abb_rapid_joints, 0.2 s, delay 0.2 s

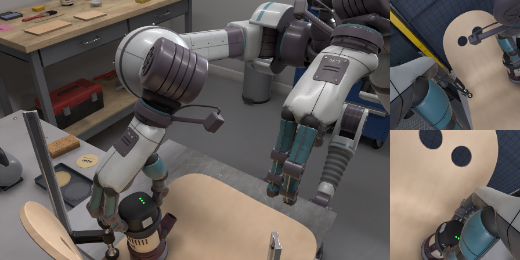R joints 132 20 -75 74 60 -100 64, 918 -47 333, -12 -3 -99, 94 -32 -11, 54, tips 22 20 153, 30 93 155, 6 94 155. L joints 119 32 -38 99 54 -115 41, 790 178 460, 0 0 -100, -100 0 0, 119, tips 21 14 152, 30 -130 154, 6 -130 154. Torso joints 287. Camera 1217 296 794, -67 -49 -55, -58 81 -1
T_ROB_R: MoveAbsJ [131.8,20.2,-74.9,73.7,59.7,-100.0,63.9], vmax, fine, tool0;
T_ROB_R: g_MoveTo 53.8;
T_ROB_R: Set_thumb [22.3,19.6,153.3];
T_ROB_R: Set_index [30.3,93.5,154.6];
T_ROB_R: Set_middle [5.9,94.2,154.8];
T_ROB_L: MoveAbsJ [119.1,32.3,-38.3,98.8,54.5,-115.1,41.4], vmax, fine, tool0;
T_ROB_L: g_MoveTo 119.0;
T_ROB_L: Set_thumb [21.4,13.5,151.9];
T_ROB_L: Set_index [29.9,-129.6,153.6];
T_ROB_L: Set_middle [5.8,-130.1,154.5];
Set_torso [286.7];

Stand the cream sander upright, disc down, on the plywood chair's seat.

T_ROB_R: MoveAbsJ [131.8,20.1,-74.9,73.5,59.9,-100.1,63.8], vmax, fine, tool0;
T_ROB_R: g_MoveTo 71.0;
T_ROB_R: Set_thumb [21.4,10.4,153.3];
T_ROB_R: Set_index [30.1,105.6,154.7];
T_ROB_R: Set_middle [5.9,104.8,154.8];
